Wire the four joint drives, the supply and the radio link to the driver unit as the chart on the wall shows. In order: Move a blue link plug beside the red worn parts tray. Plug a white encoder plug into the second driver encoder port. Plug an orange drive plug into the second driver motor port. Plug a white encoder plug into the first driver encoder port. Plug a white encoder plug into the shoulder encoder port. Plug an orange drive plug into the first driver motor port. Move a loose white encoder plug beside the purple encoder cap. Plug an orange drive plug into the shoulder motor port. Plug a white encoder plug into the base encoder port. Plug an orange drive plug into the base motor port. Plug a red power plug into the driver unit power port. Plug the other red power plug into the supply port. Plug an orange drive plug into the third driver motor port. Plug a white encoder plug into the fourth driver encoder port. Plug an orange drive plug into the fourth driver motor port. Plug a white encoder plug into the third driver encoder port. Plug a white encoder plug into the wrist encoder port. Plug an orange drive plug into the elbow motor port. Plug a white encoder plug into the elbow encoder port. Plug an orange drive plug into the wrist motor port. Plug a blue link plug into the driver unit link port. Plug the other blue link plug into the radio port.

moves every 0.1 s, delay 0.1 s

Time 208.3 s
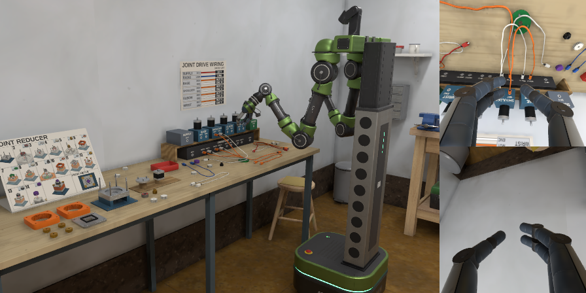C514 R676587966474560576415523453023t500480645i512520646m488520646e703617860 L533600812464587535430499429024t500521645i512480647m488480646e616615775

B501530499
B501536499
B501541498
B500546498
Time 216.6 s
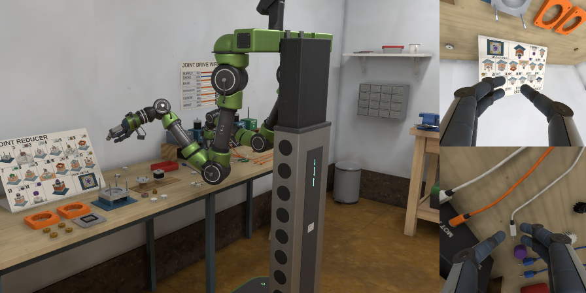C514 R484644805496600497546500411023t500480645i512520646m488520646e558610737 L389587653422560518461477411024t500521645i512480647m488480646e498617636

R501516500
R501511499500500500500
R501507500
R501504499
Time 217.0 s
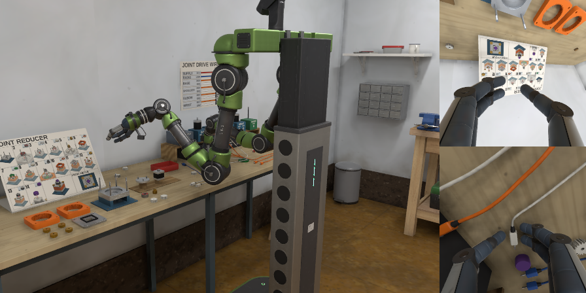C514 R484650805495600497546500411023t500480645i512520646m488520646e559611736 L389587653422560518461477411024t500521645i512480647m488480646e498617636

hold
Rt500499500
Ri500500501
R501502500
hold
Rt500503501i500497501m500496501
Rt500504500i500496500m500496500
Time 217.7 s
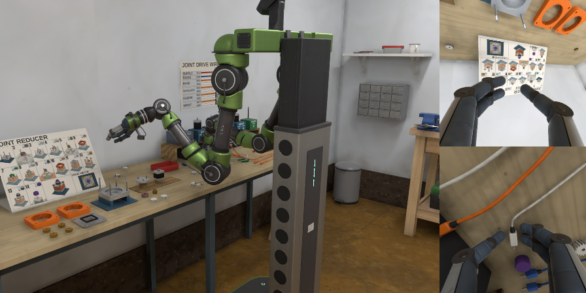C514 R484650805495600497546500411024t500479645i512520646m488520646e559611736 L389587653422560518461477411024t500521645i512480647m488480646e498617636

Rt500505500m500495500
Rt500505500i500495500m500494500
Rt500505500m500495500
Rt500505500i500496500m500495500
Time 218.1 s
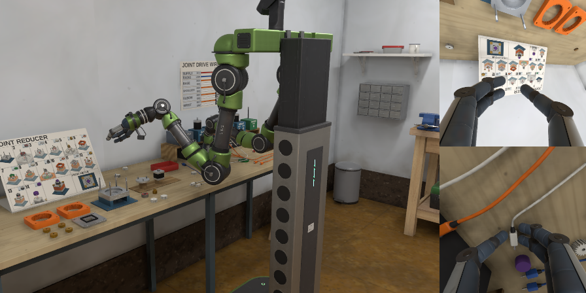C514 R484650806495600497546500411015t500484646i512517646m488514647e559611736 L389587653422560518461477411024t500521645i512480647m488480646e498617636

Rt500505500i500495500m500494500
Rt500500499m500499500
Rt500499500i500495500
Ri500495500m500500499
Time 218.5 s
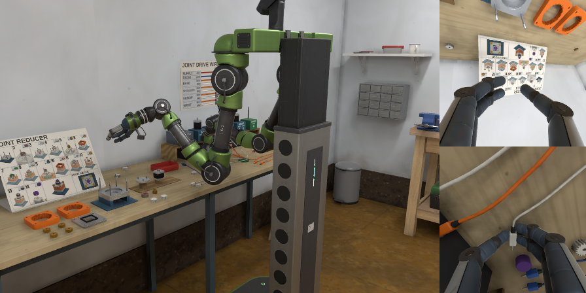C514 R484650806495600498546500411009t500486646i512513646m488512647e559611736 L389587653422560518461477411024t500521645i512480647m488480646e498617636

hold
Ri500495500
Ri500498500
Rt500504498i500498499m500496498
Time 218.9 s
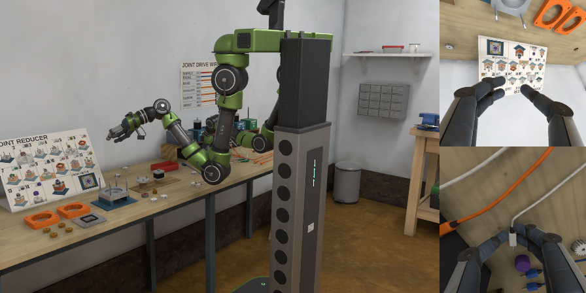C514 R484650805495600498546500411009t500485646i512510647m488513647e559611736 L389587653422560518461477411024t500521645i512480647m488480646e498617636

Rt500507497i500497498m500494498
Rt500509497i500495498m500493498
Ri500494498m500493498
hold
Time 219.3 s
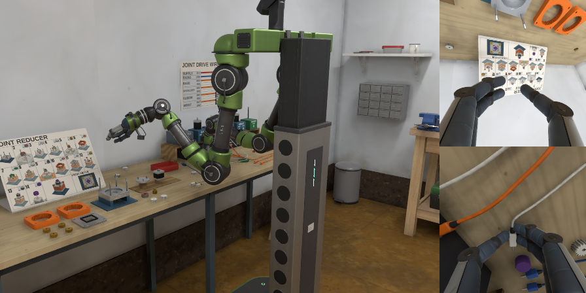C514 R484650805495600498546500411007t500487645i512510646m488512647e559611736 L389587653422560518461477411024t500521645i512480647m488480646e498617636

hold
R501491499t500509497i500493498m500492497
R501479499t500513494i500490496m500489495
R501461500500504500500t500514494i500489496m500488495
R501449500500508500500
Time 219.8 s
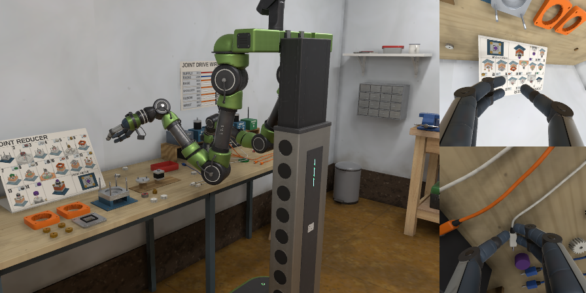C514 R484648805495600497546500411006t500487645i512509646m488512647e558611736 L389587653422560518461477411024t500521645i512480647m488480646e498617636

R503443499500514500500
R505443498500519500500
R509447497500522501500
R513450497501523502500
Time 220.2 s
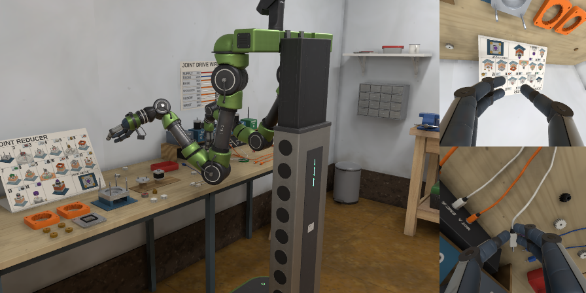C514 R485629805495600498532500405006t500488645i512509646m488512647e554608739 L389587653422560518461477411024t500521645i512480647m488480646e498617636

R518455495501523503500
R522459495501522505500
R527465495502522506500
R530472497502522506500
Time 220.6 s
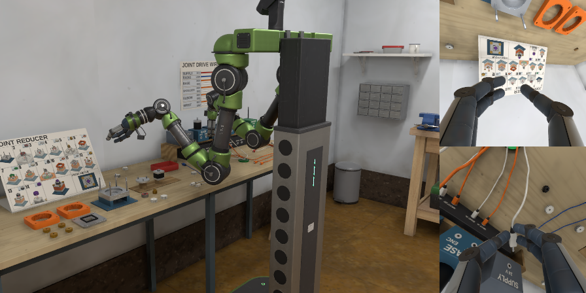C514 R490612804490599502504502400006t500488645i512509646m488512647e551606740 L389587653422560518461477411024t500521645i512480647m488480646e498617636

R530481504502522505500
R527490512500522503500
R520501522497522500500
R511511528495522497500
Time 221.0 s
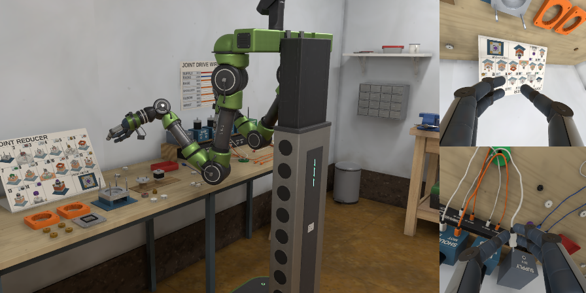C514 R500604805484598508476504403006t500488645i512509646m488512647e553607741 L389587653422560518461477411024t500521645i512480647m488480646e498617636

R502520531494521494500
R495524530494521493500
R489527528495521492500
R485529526496519492500
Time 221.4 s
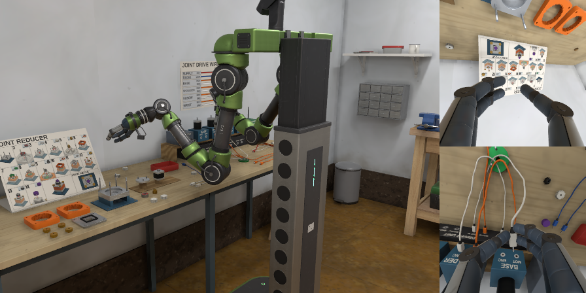C514 R502610816491600504451499413006t500488645i512509646m488512647e549602748 L389587653422560518461477411024t500521645i512480647m488480646e498617636

R483528523498513495500
R484525518
R490516511500502500500
hold
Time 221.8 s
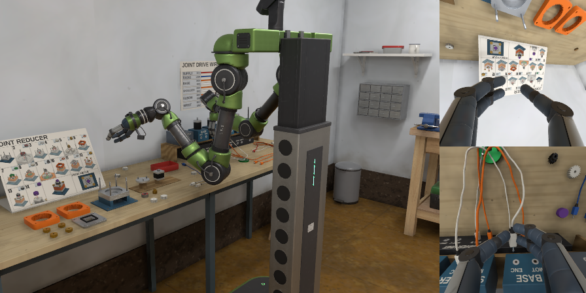C514 R496620824499600500436500423006t500488645i512509646m488512647e543596754 L389587653422560518461477411024t500521645i512480647m488480646e498617636

hold
hold
hold
R497499501
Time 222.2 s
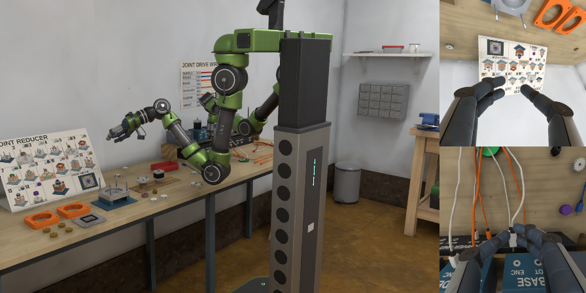C514 R495622826499600500436500424006t500488645i512509646m488512647e543595755 L389587653422560518461477411024t500521645i512480647m488480646e498617636

R493499503500499499500
R489499506
R487499507500499499500
R488499508499499499500
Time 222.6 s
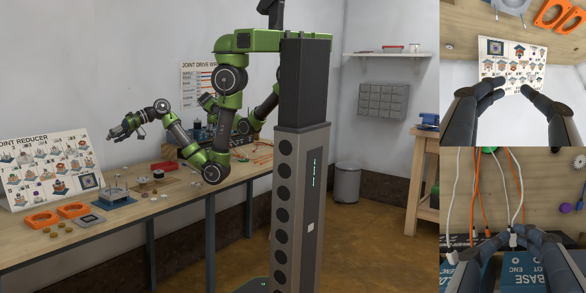C514 R492622827500600500436500423006t500488645i512509646m488512647e541593756 L389587653422560518461477411024t500521645i512480647m488480646e498617636

R491499507
R493499506500499500500
R495499504
R496499503
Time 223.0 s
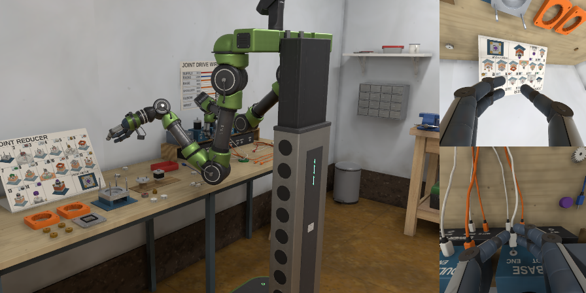C514 R488622830501600499437500422006t500488645i512509646m488512647e538589759 L389587653422560518461477411024t500521645i512480647m488480646e498617636

R497499503
hold
hold
hold
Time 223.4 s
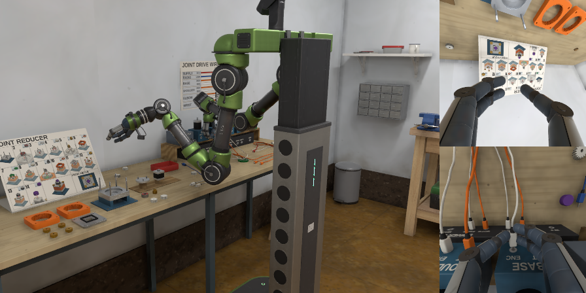C514 R487622831501600499437500422006t500488645i512509646m488512647e537588759 L389587653422560518461477411024t500521645i512480647m488480646e498617636

R498499503501500501500t500514494i500489495m500487495
R497499504502500503500
R496499504503500504500
R496498504504500506500
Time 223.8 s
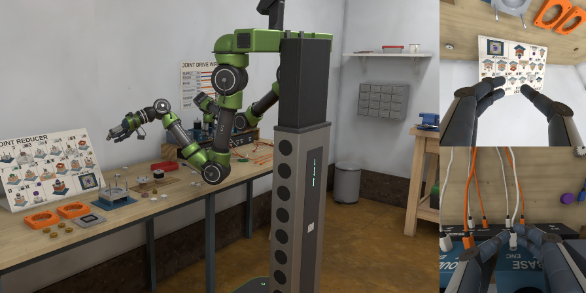C514 R487622831500600500437500422005t500488644i512509646m488512647e537588759 L389587653422560518461477411024t500521645i512480647m488480646e498617636

R495498505504500505500
R494498506504500504500
R493498507
R493498507
